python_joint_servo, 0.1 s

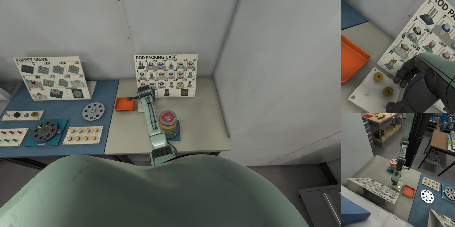R joints -51 23 79 -9 -67 15, 500 504 72, -1 -1 -100, 80 60 -1, 47, tips 20 23 149, 30 89 150, 8 89 149, -13 49 79. Torso joints 762. Base. Head 34 58. Camera 87 40 878, 44 30 -85, 56 -83 0
arm.servo_j([-0.892, 0.400, 1.387, -0.160, -1.174, 0.261])
arm.gripper.move(0.047)
arm.move_thumb(0.020, 0.023, 0.149)
arm.move_index(0.030, 0.089, 0.150)
arm.move_middle(0.008, 0.089, 0.149)
arm.move_ring(-0.013, 0.049, 0.079)
torso.move(0.762)
base.move(0.000, 0.000, 0.000)
head.move(0.598, 1.010)

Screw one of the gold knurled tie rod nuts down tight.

arm.servo_j([-0.904, 0.416, 1.317, -0.183, -1.107, 0.295])
arm.gripper.move(0.042)
arm.move_thumb(0.020, 0.024, 0.149)
arm.move_index(0.031, 0.088, 0.150)
arm.move_middle(0.008, 0.089, 0.150)
arm.move_ring(-0.013, 0.048, 0.079)
head.move(0.596, 1.010)
